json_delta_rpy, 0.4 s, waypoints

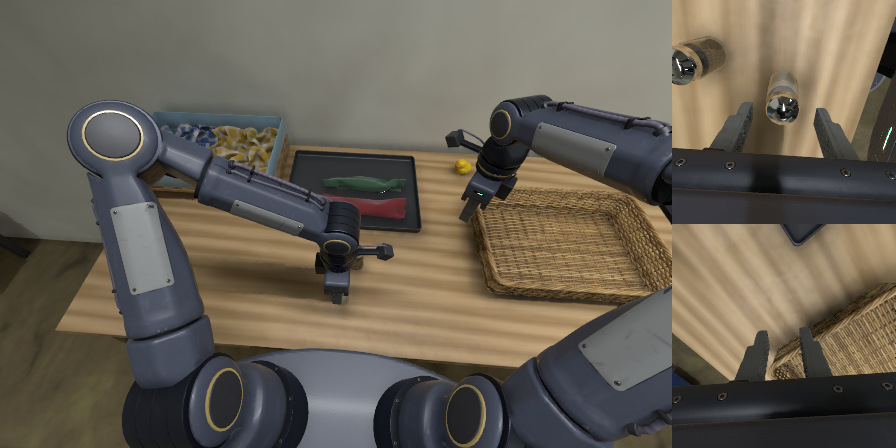R 460 -245 202, 0 0 -100, 85 -52 0, 30. L 316 24 86, -1 0 -100, -100 -1 1, 62. Base. Head 5 55. Camera 45 5 712, 57 5 -82, 9 -100 0

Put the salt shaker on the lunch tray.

{"right": {"position": {"x": -0.4, "y": 0.1, "z": 0.0}}, "left": {"position": {"x": 0.2, "y": 0.0, "z": -32.5}, "rotation": {"roll": -0.1, "pitch": -0.1, "yaw": 0.0}}, "base": {"forward": 0.0, "left": -0.1, "turn_left": 0.0}, "head": {"pan": 0.7, "tilt": 0.0}}
